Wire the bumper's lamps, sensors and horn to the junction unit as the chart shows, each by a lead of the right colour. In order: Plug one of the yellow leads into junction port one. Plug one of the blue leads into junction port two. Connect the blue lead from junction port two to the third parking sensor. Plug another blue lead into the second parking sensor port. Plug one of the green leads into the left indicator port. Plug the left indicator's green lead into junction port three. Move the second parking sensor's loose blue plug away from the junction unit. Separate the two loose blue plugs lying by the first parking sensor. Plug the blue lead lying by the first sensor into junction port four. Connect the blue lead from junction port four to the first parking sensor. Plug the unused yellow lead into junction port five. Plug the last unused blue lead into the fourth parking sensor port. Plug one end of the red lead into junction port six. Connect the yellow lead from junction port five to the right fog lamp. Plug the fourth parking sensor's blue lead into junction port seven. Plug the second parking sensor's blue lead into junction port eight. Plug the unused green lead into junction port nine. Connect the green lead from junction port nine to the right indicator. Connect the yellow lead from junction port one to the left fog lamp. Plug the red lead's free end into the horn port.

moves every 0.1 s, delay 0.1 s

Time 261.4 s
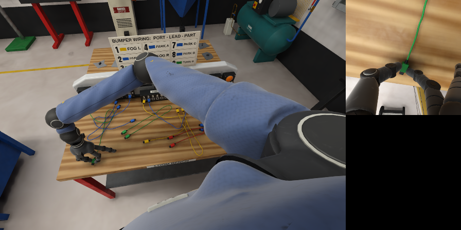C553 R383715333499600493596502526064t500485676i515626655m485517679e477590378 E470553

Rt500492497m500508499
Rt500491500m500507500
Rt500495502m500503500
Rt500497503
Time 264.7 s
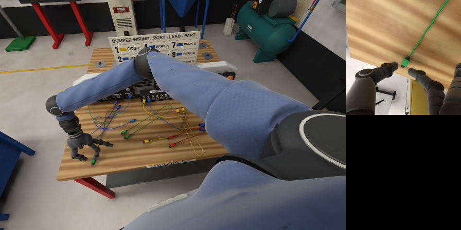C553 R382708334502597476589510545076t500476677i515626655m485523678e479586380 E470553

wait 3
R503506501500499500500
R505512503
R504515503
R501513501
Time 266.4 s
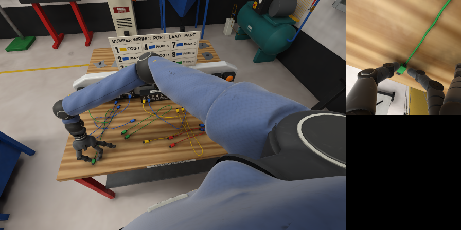C553 R383716335502597476589510546070t500481677i515626655m485521678e479590379 E470553

Rt500503500m500491500
Rt500505499m500489499
Rt500507499m500489497
Rt500508497m500490495
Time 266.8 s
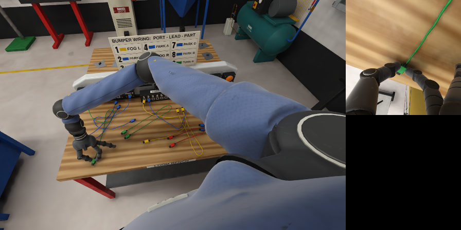C553 R383715336502597476589509546066t500482678i515626655m485515680e479590379 E470553

Rt500510496m500495497
Rt500510495m500498497
Rt500510495m500498497
Rt500509495
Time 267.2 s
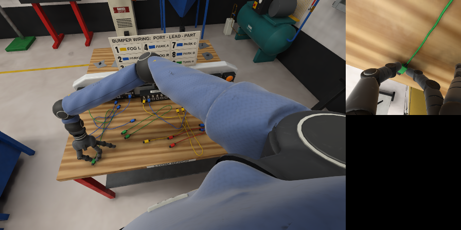C553 R383716335502597476589510546064t500485676i515626655m485518679e479590379 E470553

Rt500507496m500493496
Rt500504498m500488495
R500497499
R500488498
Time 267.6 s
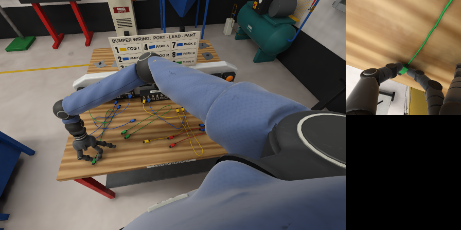C553 R383716335502597476589510545063t500487675i515626655m485519678e479590379 E470553

R499479498
R499475498
R500477498
R500486499
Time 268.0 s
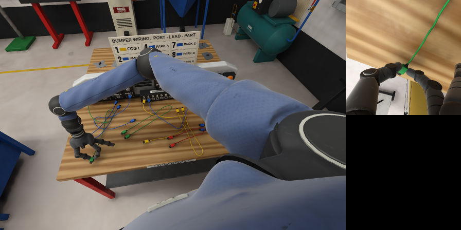C553 R383708335502597476589510545064t500486675i515626655m485518678e480587381 E470553

hold
hold
hold
hold
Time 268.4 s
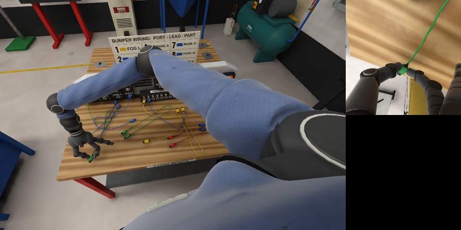C553 R383706335502597476589510545064t500486675i515626655m485518678e480585382 E470553

R506498505500505500500
R513498512500512500500
R521498519500518499500
R526498523500523499500
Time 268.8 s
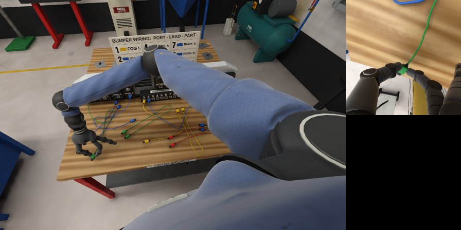C553 R387705339499597475593509535064t500486675i515626655m485518678e486586384 E470553

R528497527500526500500
R529498528500527500500
R529498527500526499500
R529498527500526499500
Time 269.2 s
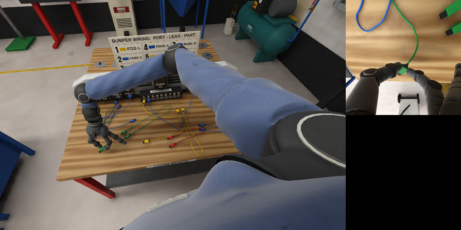C553 R398705351491597477600509497064t500486675i515626655m485518678e505589391 E470553

R528497527500527500500
R530498527500527500500
R530497527499526500500e546502507
R529497528499526500500
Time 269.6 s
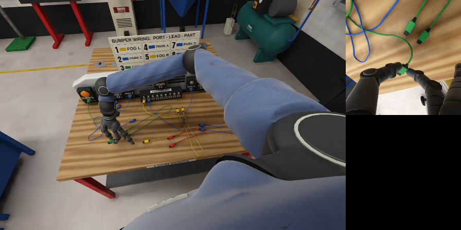C553 R410704363483597482591508459064t500486675i515626655m485518678e525592396 E470553

R529498527500527499500
R529499526500527499500
R528498527500526500500
R528498527500526500500
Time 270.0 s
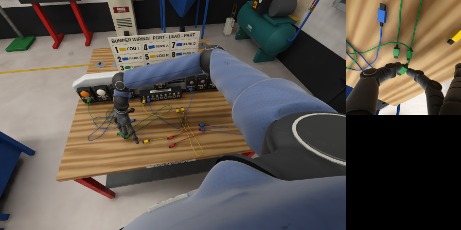C553 R423704376478597489568507427064t500486675i515626655m485518678e543593397 E470553

R529498527500527500500
R529499527500527500500
R528498527500526500500
R529499526500526500500
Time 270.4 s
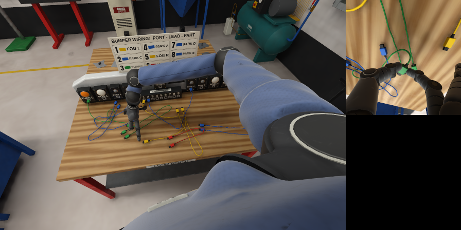C553 R435703388476597498534507406064t500486675i515626655m485518678e559594396 E470553

R528499527500527500500e527498497
R528499527500527500500
R528499527499526500500
R529499527500526500500
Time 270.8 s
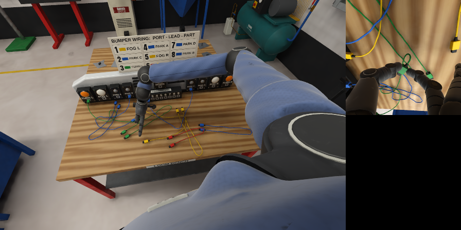C553 R447704400476597507495506400064t500486675i515626655m485518678e571593395 E470553

R528499527500527500500
R528499526500527499500
R528499527500527500500
R528499528500526500500
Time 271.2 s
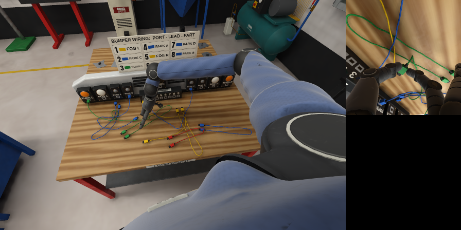C553 R459704413481597515456505410064t500486675i515626655m485518678e580594393 E470553

R527500526500525500500e511497498
R523501526500523500500
R516505527501518500500
R508509527501511499500
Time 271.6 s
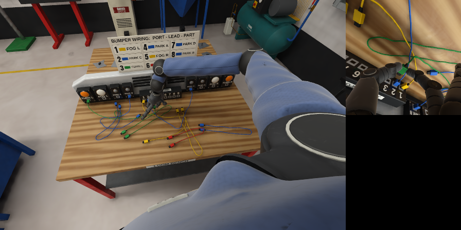C553 R470705425486597520427504431064t500485675i515626655m485518678e585593392 E470553

R501512525
R498511522500501500500
R498506512
R499500503501500500500
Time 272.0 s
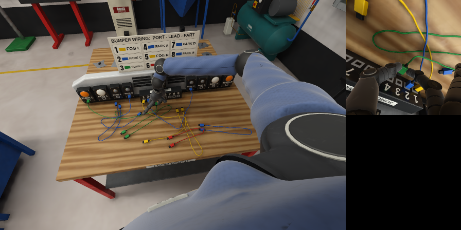C553 R471710436488597520423504437064t500485675i515626655m485518678e583595392 E470553

hold
hold
hold
hold
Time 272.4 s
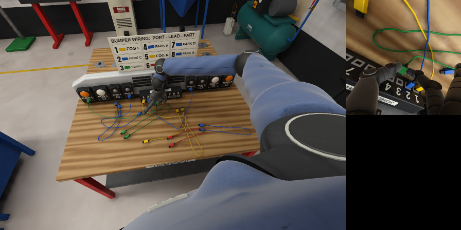C553 R470710436488597521423505436064t500485675i515626655m485518677e582595392 E470553

hold
hold
hold
hold
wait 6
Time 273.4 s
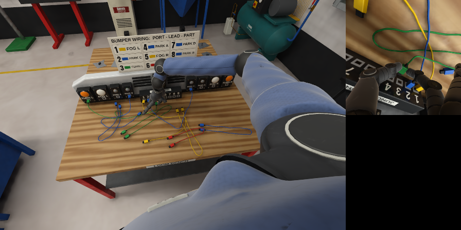C553 R470710436488597521423505436064t500485675i515626655m485518677e582595392 E470553

hold
hold
hold
hold
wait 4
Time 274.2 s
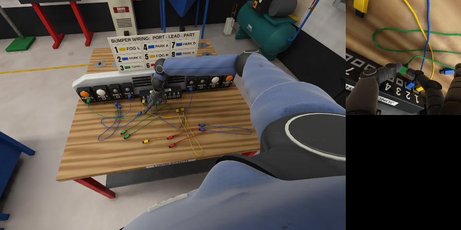C553 R470710436488597521423505436064t500485675i515626655m485518677e582595392 E470553

hold
hold
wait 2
R494498501501500498500
R488498504503500495500
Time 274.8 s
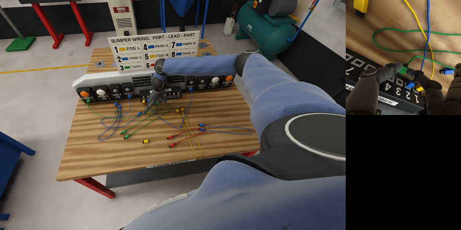C553 R470710436489597521423505436064t500485675i515626655m485518677e582595392 E470553

R485497505503500494500
R486497505503500494500
R490497507503500496500
R494498507
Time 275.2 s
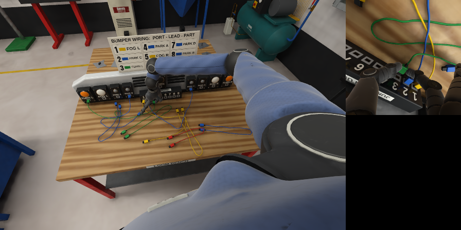C553 R465710439496597525424513437064t500485675i515626655m485518677e572595394 E470553

hold
R500498500
hold
hold
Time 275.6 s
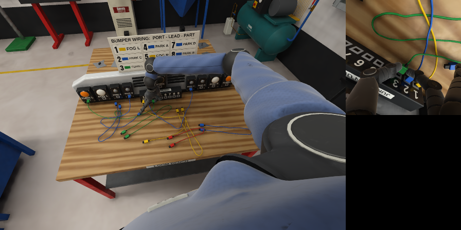C553 R464710441497597526424514437064t500485675i515626655m485518677e569595395 E470553

hold
hold
R499499505501498499500
R499499510502497499500
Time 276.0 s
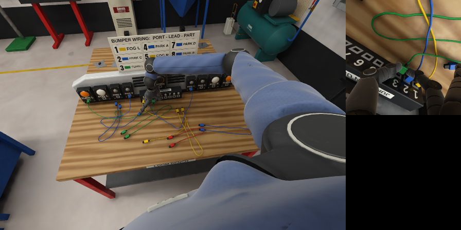C553 R464710441497597526424515436064t500485675i515626655m485518677e569595395 E470553

R499498508
R499498505t500498502m500496501
Rt500496504m500492501
Rt500494505
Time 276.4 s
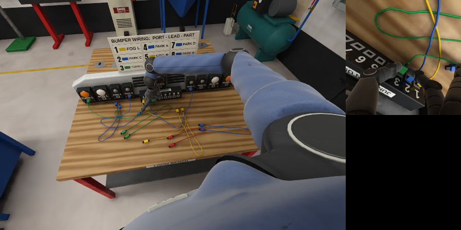C552 R464710444497596527427516434065t500485676i515626655m485518678e568595396 E470553

Rm500492501
Rt500499501m500490499
Rt500504497m500491498
Rt500506495m500494496
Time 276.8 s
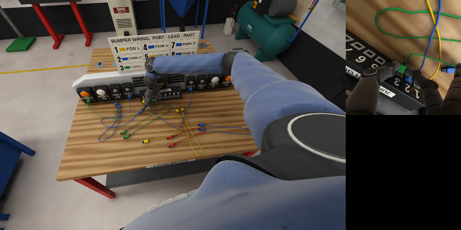C553 R464710444496596527427516434068t500479680i515626655m485513680e568595395 E470553

Rt500506495m500499498
Rt500509494m500503498
Rt500512493m500503498
Rt500514493m500503498
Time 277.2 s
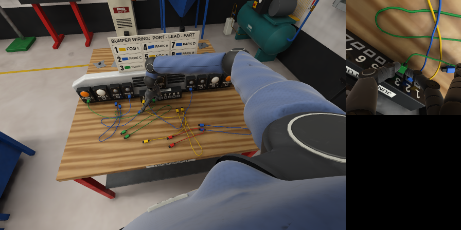C553 R464710444496596527427516434066t500482676i515626655m485515678e569595395 E470553

Rt500514495m500501500
Rt500513498m500498502
Rt500510500m500492501
Rt500507502m500492501
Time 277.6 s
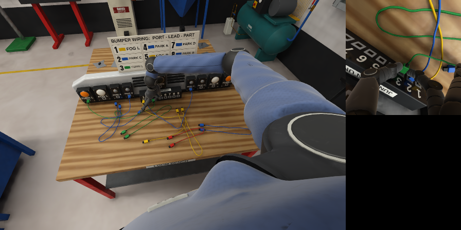C553 R464710444496596527426516434063t500487675i515626655m485519678e569595395 E470553

Rt500503502m500492501
R497500498t500501500m500490499
R498500495t500499498m500487497
R499500492500500499500t500497496m500487495
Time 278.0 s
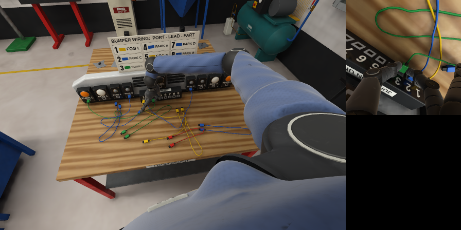C553 R464710444496596527426516435064t500484679i515626655m485516681e569595395 E470553

R502499490500500499500t500495496m500491496
R505498488500501500500t500499495m500496497
R509498488499503500500t500505495m500501498
R511499488499504500500
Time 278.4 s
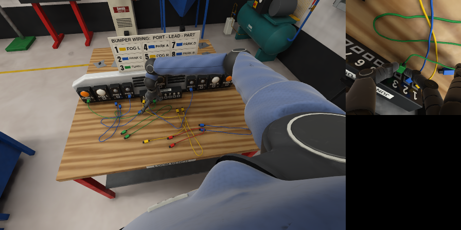C553 R466710440497596527425516435068t500478675i515626655m485512678e571595394 E470553

R511499488498504500500e508498499
R510499490
R505498495499501500500m500499500
Rm500497500
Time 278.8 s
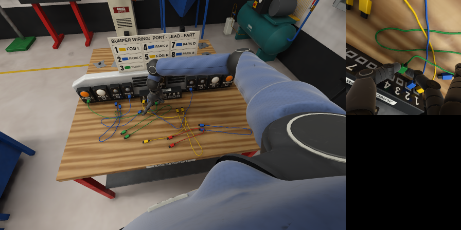C553 R470710436498597525423515438066t500482673i515626655m485516678e574595394 E470553

Rm500496500
Rt500503500m500495500
Rt500503501m500494499
Rm500493498
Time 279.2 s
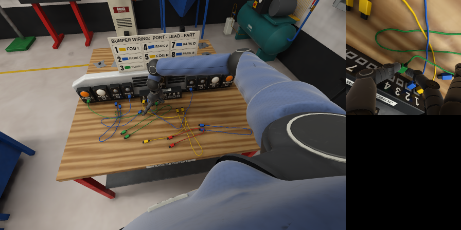C553 R470710436498597525422514439066t500482673i515626655m485516679e574595394 E470553

hold
hold
hold
hold
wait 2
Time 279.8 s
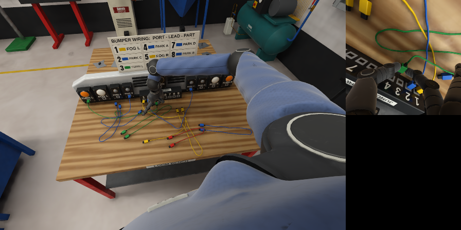C553 R470710436498597525422514439066t500482675i515626655m485515679e574595394 E470553

hold
R497498501501500503500
R493499503502500507500
R492499504503499509500
R493499504503499509500
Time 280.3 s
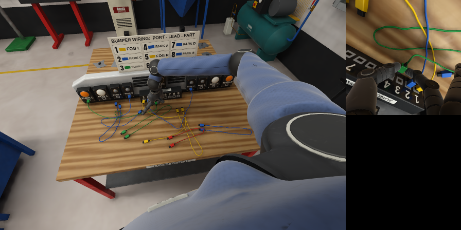C553 R468710437494596526422511439066t500482675i515626655m485515679e577595393 E470553

R493500504503499509500
R492499504503499509500
R494499507503499506500
R496499507502499504500
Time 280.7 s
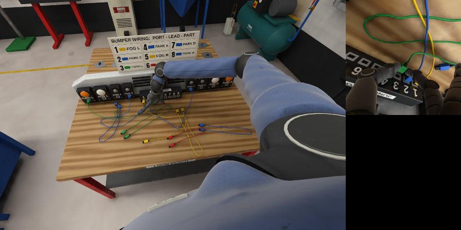C553 R465711439482594530421504438066t500482675i515626655m485515679e583597391 E470553

R498499504
R499498501
hold
Rm500500498
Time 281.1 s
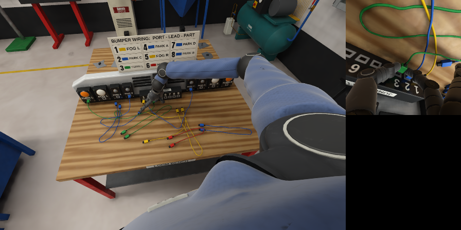C553 R464711442478593531422502438066t500482675i515626655m485515679e585597390 E470553

Rm500501498
Rm500502498
Rm500500498
Rm500497498
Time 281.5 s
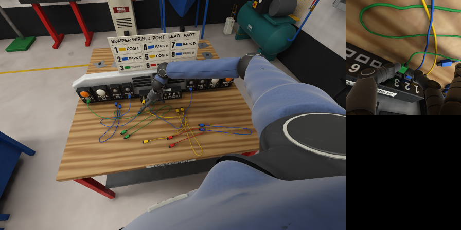C553 R464711442478593531422502438066t500483675i515626655m485517678e585597390 E470553

Rm500495499
R500498498500501499500
R500499498501502498500
R499499499501503498500
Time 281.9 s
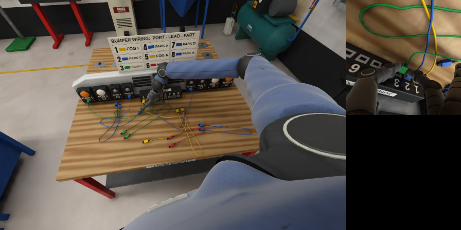C553 R464711442479593531422503438066t500483674i515626655m485517677e585597390 E470553

R498499499501503499500
R499499499501503499500
R499499499501502498500m500497501
R499499499m500496501
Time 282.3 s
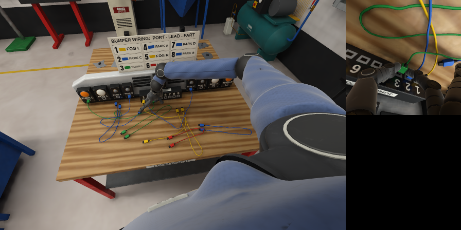C553 R464711442482593533419505441066t500483675i515626655m485516678e583598391 E470553

Rm500494501
Rm500493500
Rm500493499
Rm500493497
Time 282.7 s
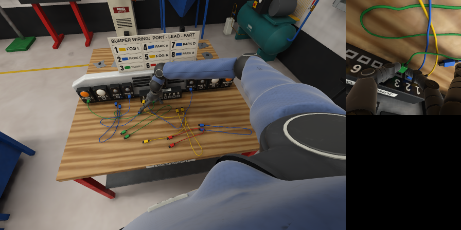C553 R464711442483593533419506442066t500482675i515626655m485515680e582598391 E470553

Rm500496497
Rm500500498
Rm500502498
hold
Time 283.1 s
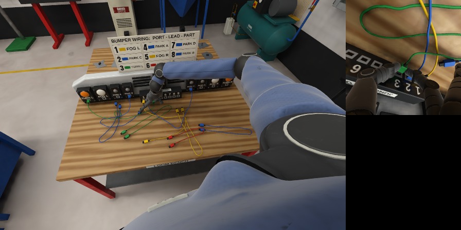C553 R464711442483593533419506442066t500481675i515626655m485514679e582598391 E470553

hold
R499498498501500500500
R499498498502500499500
R499498498502499499500
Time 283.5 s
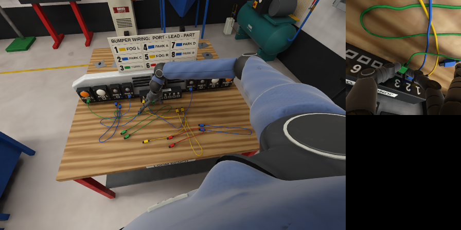C553 R464711442483593534419506442066t500482675i515626655m485516678e582598391 E470553

R498498498502499499500m500497501
R498498498502499499500m500495501
R499498498502500499500m500493501
R499499499502500499500m500493500
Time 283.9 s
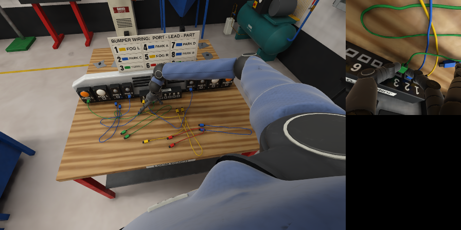C553 R463711441484592536420509441066t500482675i515626655m485515679e581598391 E470553

Rm500493499
R499499499m500493497
Rm500497497
Rm500501498
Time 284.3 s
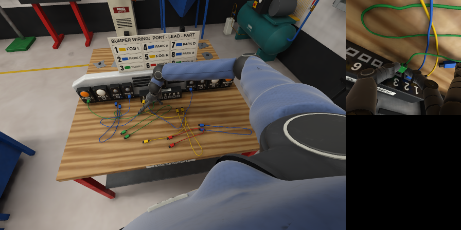C553 R463711441485591538420511441066t500481675i515626655m485514680e581598391 E470553

Rm500504498
hold
R499498500
R499498505501498500500m500497501
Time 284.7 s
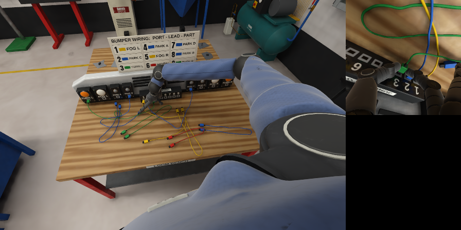C553 R463711441485591538420511441066t500482675i515626655m485516677e581598391 E470553

R498498509502496501500m500494501
R498499508m500492501
Rm500492501
R499500501m500493500
